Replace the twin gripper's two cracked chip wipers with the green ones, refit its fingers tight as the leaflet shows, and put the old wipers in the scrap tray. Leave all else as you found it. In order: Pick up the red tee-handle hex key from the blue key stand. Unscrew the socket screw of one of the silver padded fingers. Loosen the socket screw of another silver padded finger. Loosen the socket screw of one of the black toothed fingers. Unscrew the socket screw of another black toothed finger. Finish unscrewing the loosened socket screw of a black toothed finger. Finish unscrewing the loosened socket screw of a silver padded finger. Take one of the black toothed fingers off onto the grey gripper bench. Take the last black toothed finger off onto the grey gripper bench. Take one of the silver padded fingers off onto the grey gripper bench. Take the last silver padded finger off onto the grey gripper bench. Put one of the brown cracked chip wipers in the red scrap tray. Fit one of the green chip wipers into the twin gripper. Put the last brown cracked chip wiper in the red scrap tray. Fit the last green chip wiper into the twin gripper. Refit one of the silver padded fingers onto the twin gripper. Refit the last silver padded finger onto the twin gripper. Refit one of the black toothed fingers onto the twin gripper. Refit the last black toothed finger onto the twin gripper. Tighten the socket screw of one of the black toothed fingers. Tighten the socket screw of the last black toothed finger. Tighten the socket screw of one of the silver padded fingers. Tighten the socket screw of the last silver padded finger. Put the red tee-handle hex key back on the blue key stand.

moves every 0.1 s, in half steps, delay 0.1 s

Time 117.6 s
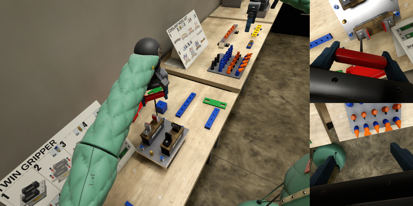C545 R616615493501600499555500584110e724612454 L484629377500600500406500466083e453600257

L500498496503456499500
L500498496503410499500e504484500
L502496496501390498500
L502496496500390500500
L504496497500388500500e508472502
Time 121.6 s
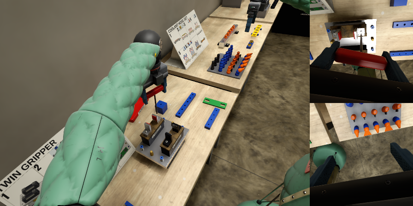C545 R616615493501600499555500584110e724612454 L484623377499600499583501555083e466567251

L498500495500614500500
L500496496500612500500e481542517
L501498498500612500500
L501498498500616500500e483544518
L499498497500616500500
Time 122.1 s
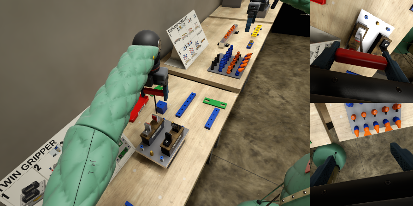C545 R616615493501600499555500584110e724612454 L484623377499600500590501457083e460578252

L499496497500612500500e485540517
L499496497500612500500
L501496498500616500500e488538521
L501498498500612500500
L501498498500614500500e489538519
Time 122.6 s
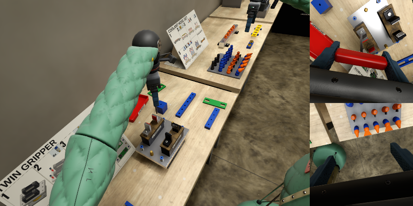C545 R616615493501600499555500584110e724612454 L484623377499600501509501400083e457588254

L501498498500614500500
L501498498500612500500e492532521
L501498498500614500500
L501496498500608500500
L501498498500568500500
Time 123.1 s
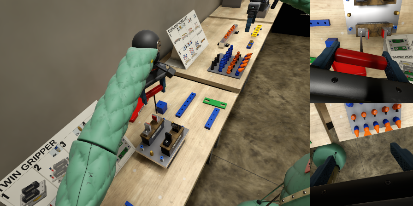C545 R616615493501600499555500584110e724612454 L484623377501600501419501442083e454597257

L501498498500526500500
hold
hold
L500508496500510500500
L499520497500520500500
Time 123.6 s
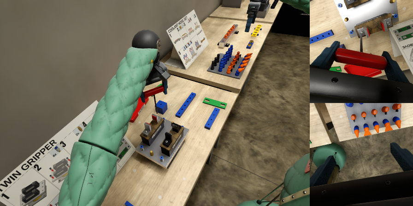C545 R616615493501600499555500584110e724612454 L484623377501600501408501460083e454600258

L499522497500524500500e498516510
L499514497500522500500
L501506498502514501500
L501504498
L502502496
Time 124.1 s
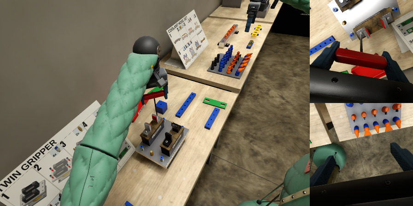C545 R616615493501600499555500584110e724612454 L484628377501600501403501476083e453603258

L502504496
hold
hold
hold
hold
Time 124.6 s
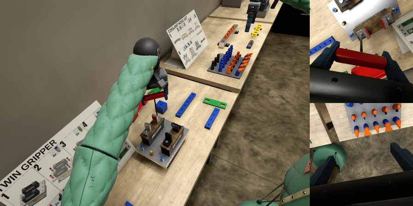C545 R616615493501600499555500584110e724612454 L484629377501600500403501476083e453603258

hold
L502496496
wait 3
L502494496500494500500
L502494496500456500500
L502496496500412500500
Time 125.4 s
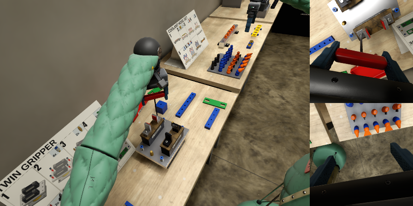C545 R616615493501600499555500584110e724612454 L484629377500600501404501471083e453603258

L502496496501390498500e506474501
L502496496501386498500
L502496496501388498500
L502496496501388498500e508474502
L502496496501386498500
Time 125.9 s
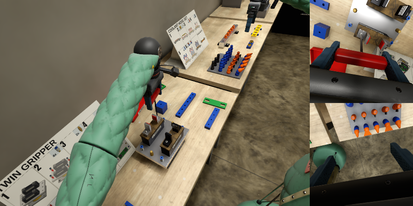C545 R616615493501600499555500584110e724612454 L484629377500600501471501404083e454597256

L502496496500388500500
L502496496500386500500e510472502
L502496496503386499500
L502496496503386499500
L501496498500388500500e513468506
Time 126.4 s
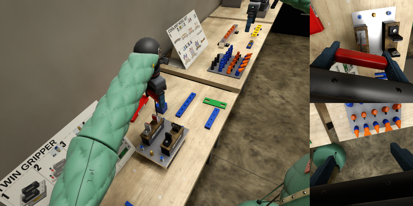C545 R616615493501600499555500584110e724612454 L484629377499600501567501426083e457588254

L501496498500386500500
L501496498500388500500e516462508
L501494498502388501500
L501494498502388501500
L501494498500388500500e518462508
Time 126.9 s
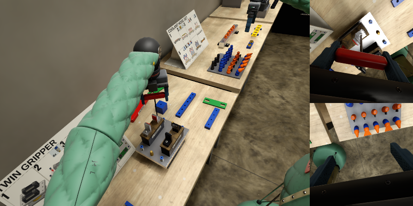C545 R616615493501600499555500584110e724612454 L484629377500600500598500520083e461578252

L501494498500386500500
L502494496499388502500
L502494496499386502500
L499496497500388500500e525458512
L499496497500388500500
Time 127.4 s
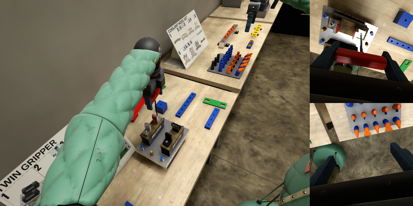C545 R616615493501600499555500584110e724612454 L484628377500600500533500595083e466568251

L499496497499388502500
L499496497499384502500e534452518
L500496496500388500500
L500494496500394500500
L502492496499440502500
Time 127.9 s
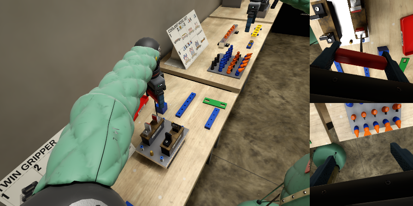C545 R616615493501600499555500584110e724612454 L484629377501600501436500577083e474555251

L501486498497490501500
L500470500500524500500
L498460499500540500500
L501470498500568500500e483524512
L502486496500598500500e472540513
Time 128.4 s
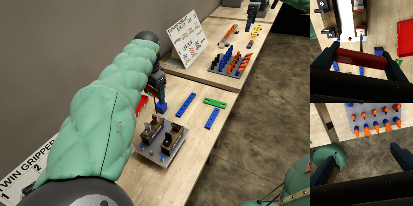C545 R616615493501600499555500584110e724611454 L484623377501600500440501580083e476552251

L502498496500610500500e465552512
L500498496500614500500
L502498496500614500500
L502496496500616500500e471550515
L503498495500614500500
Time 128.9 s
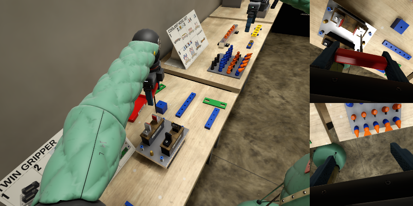C545 R616615493501600499555500584110e724612454 L484622377500600499535501594083e468564251

L503498495502616501500
L502498496500616500500e476548518
L500496496500612500500
L502496496500612500500e483540518
L500498496500616500500
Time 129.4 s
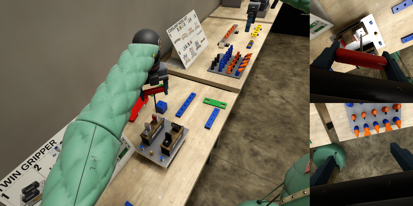C545 R616615493501600499555500584110e724612454 L484622377499600500598501517083e462575252

L502498496500616500500
L500500496500614500500e484544521
L499498497500612500500
L499496497500612500500e489536519
L499498497500614500500
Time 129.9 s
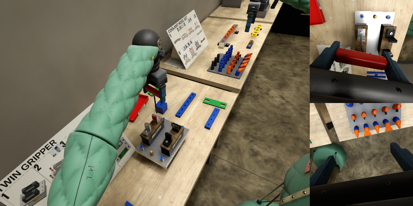C545 R616615493501600499555500584110e724612454 L484622377499600501565501424083e458585254

L501496498500614500500
L501498498500614500500e490536522
L501498498500614500500
L501496498500612500500
L501498498500614500500e492534521
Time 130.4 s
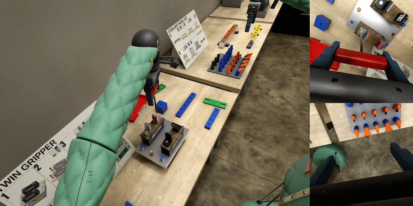C545 R616615493501600499555500584110e724612454 L484622377500600501467501406083e455594256

L499498497500614500500
L500498496499608502500
L501498498500566500500
L501498498500526500500
hold
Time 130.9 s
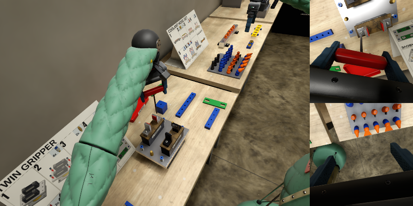C545 R616615493501600499555500584110e724612454 L484623377501600501409501459083e453602259

hold
L503506495500510500500e504484500
L503518495500520500500e506476496
L503520495500524500500e503490499
L502516496500522500500
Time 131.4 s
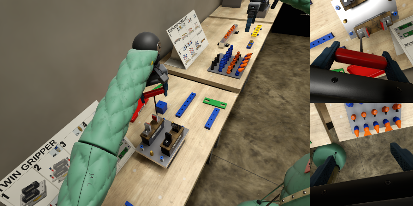C545 R616615493501600499555500584110e724612454 L484625377501600500405501469083e454599257

L499508497502514501500
L498504499
L501502498
L502504496
hold
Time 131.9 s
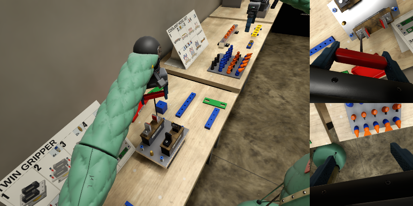C545 R616615493501600499555500584110e724612454 L484628377500600501403500477083e453600257

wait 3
L500498496
hold
hold
L500496496
L500494496497492501500
L502494496497454501500
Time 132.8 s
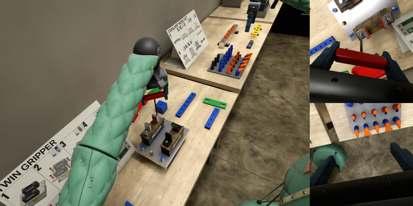C545 R616615493501600499555500584110e724612454 L484628377501600501403501477083e453601256

L502496496499414502500e506478505
L502498496500390500500
L502496496500388500500e508472502
L502496496500388500500
L502496496500386500500e510470502
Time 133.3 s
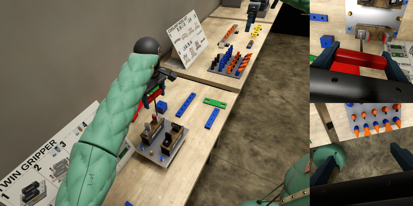C545 R616615493501600499555500584110e724612454 L484628377500600501443501418083e455595255

L502496496503388499500
L502494496503386499500e511468501
L501494498500386500500
L501496498500384500500
L501498498500386500500e513470506
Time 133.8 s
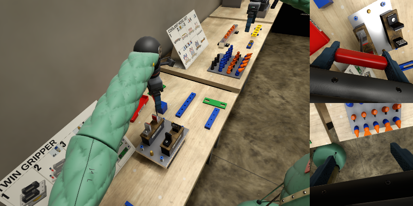C545 R616615493501600499555500584110e724612454 L484628377499600501542501409083e457586253

L500498496502388501500
L499496497502386501500e517462506
L501496498501386498500
L501496498500386500500e520460509
L502496496500388500500
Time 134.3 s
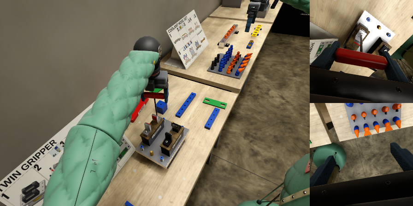C545 R616615493501600499555500584110e724612454 L484628377499600500600501490083e461576252

L502496496502386501500e523458508
L502498496502386501500
L502496496500388500500
L502496496500386500500e526458515
L499498497500386500500
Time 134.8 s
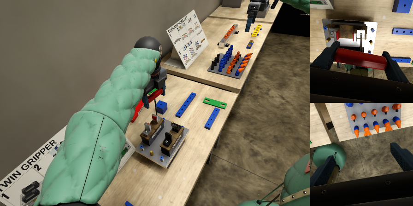C545 R616615493501600499555500584110e724612454 L484628377500600500560501580083e467565251

L499496497500386500500e533452515
L499496497500388500500
L500496496500388500500
L502496496500386500500e541452521
L501496498500394500500
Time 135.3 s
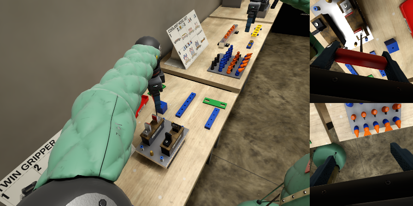C545 R616615493501600499555500584110e724612454 L484628377501600499462501593083e476552252

L501492498502440501500
L499486497502490501500
L500472496500522500500
L500460496500540500500
L502468496500570500500
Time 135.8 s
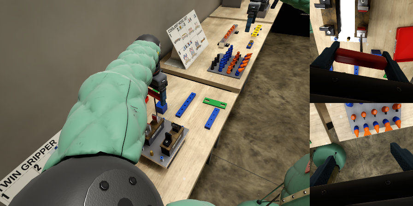C545 R616615493501600499555500584110e724611454 L484625377501600500429500570083e481546252

L502486496500598500500
L499500497500610500500e459554512
L501500498500614500500
L504498497500614500500
L502496496500612500500e466552515
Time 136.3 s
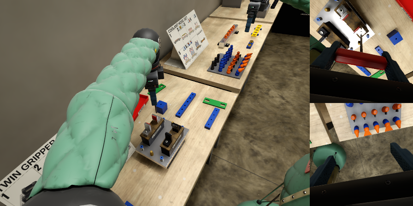C545 R616615493501600499555500584110e724612454 L484622377500600499505501600083e473556251

L502496496500612500500
L502496496500614500500
L501500498500616500500e473550516
L499498497500614500500
L502498496500612500500
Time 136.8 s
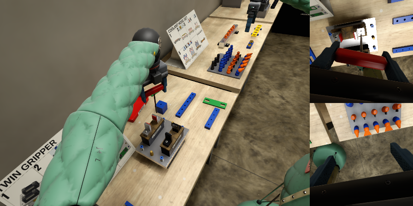C545 R616615493501600499555500584110e724612454 L484622377499600499589501546083e465568251

L502500496500614500500e479546517
L502500496500614500500
L502498496500614500500
L502496496500614500500e483542518
L502496496500614500500
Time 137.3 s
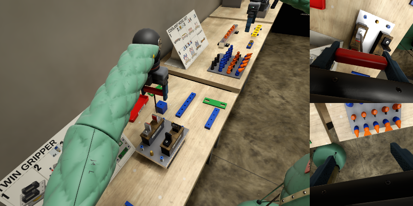C545 R616615493501600499555500584110e724612454 L484622377499600500586501448083e460580253

L501496498500612500500e486538520
L499498497500612500500
L499498497500612500500e489538519
L499498497500614500500
L501496498500614500500e490538522
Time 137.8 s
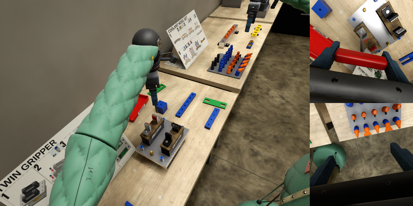C545 R616615493501600499555500584110e724612454 L484622377500600501499501400083e456589255

L502498496500616500500
L502498496500612500500e492532521
L500498496499606502500
L501496498499568502500
L502498496500528500500
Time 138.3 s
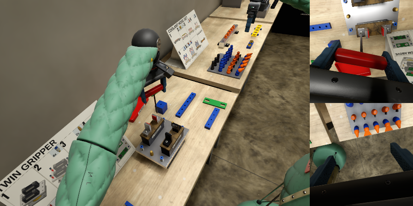C545 R616615493501600499555500584110e724612454 L484622377500600501415501448083e454597257

hold
hold
L501508498500510500500
L501520498500520500500
L502524496500524500500
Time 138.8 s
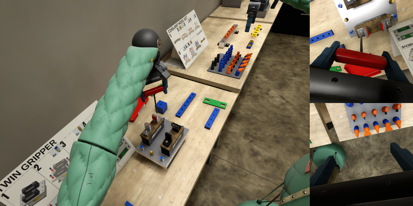C545 R616615493501600499555500584110e724612454 L485622377501600501408501461083e454599258

L500516496500522500500
L500508496500514500500
L501504498
L501504498
L501504498
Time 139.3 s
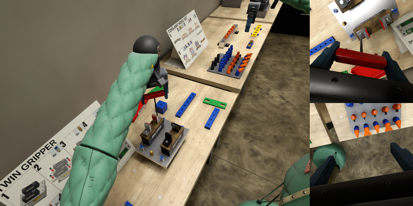C545 R616615493501600499555500584110e724612454 L484627377501600500403501476083e453603258

hold
hold
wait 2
L502496496
L502494496502494501500e502494505
L502494496502454501500e505484504
